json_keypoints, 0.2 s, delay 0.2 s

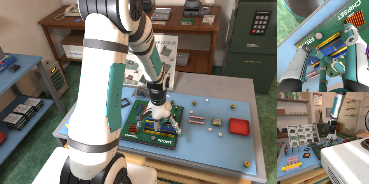R 465 -42 71, 0 0 -100, 100 0 0, 5, tips 0 -9 133, 90 -29 145, 6 9 133, -6 9 134, -96 -31 142. Base. Camera -115 -197 792, 70 28 -65, 29 -95 -10
{"arm": {"points": [464.9, -42.4, 190.6, 452.9, -42.2, 70.5, 477.6, -42.2, 70.6], "thumb": [0.0, -9.3, 132.8], "index": [89.8, -28.9, 145.1], "middle": [6.3, 8.9, 133.4], "ring": [-6.4, 8.9, 133.7], "little": [-96.3, -31.4, 142.3]}, "base": [0.0, 0.0, 0.000]}

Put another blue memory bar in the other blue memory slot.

{"arm": {"points": [468.6, -37.4, 190.8, 459.5, -38.5, 70.7, 479.5, -38.7, 70.9], "thumb": [0.0, -1.2, 125.9], "index": [89.1, -28.9, 145.6], "middle": [1.2, 0.0, 125.4], "ring": [-2.4, 2.9, 127.8], "little": [-96.2, -31.3, 142.3]}}
